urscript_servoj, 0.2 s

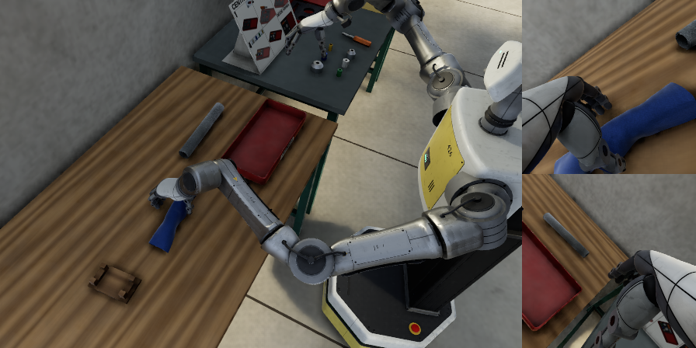R joints 46 87 -12 109 -98 87 -147, 539 -378 1068, 0 0 -100, 100 0 0, 104, tips 9 -10 133, 25 112 135, 7 113 135, -11 113 131. L joints 65 33 -49 69 48 -66 33, 851 172 848, 0 0 -100, -98 18 0, 79, tips 11 -5 134, 25 -100 136, 7 -99 135, -11 -100 132. Torso joints 608. Base. Camera 534 756 1803, 7 -62 -78, -98 -17 5
servoj([0.7960, 1.5159, -0.2168, 1.9048, -1.7090, 1.5202, -2.5697]) # right
rq_move(0) # right
set_thumb([0.009, -0.010, 0.133]) # right
set_index([0.025, 0.112, 0.135]) # right
set_middle([0.007, 0.113, 0.135]) # right
set_ring([-0.011, 0.113, 0.131]) # right
servoj([1.1338, 0.5758, -0.8528, 1.2026, 0.8299, -1.1566, 0.5840]) # left
rq_move(62) # left
set_thumb([0.011, -0.005, 0.134]) # left
set_index([0.025, -0.100, 0.136]) # left
set_middle([0.007, -0.099, 0.135]) # left
set_ring([-0.011, -0.100, 0.132]) # left
set_torso([0.608])
set_base([0.000, 0.000, 0.0000])

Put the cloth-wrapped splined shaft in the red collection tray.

servoj([1.1159, 0.5704, -0.8564, 1.2042, 0.8150, -1.1420, 0.5894]) # left
rq_move(104) # left
set_thumb([0.013, -0.014, 0.134]) # left
set_index([0.025, -0.090, 0.136]) # left
set_middle([0.007, -0.088, 0.135]) # left
set_ring([-0.011, -0.089, 0.132]) # left
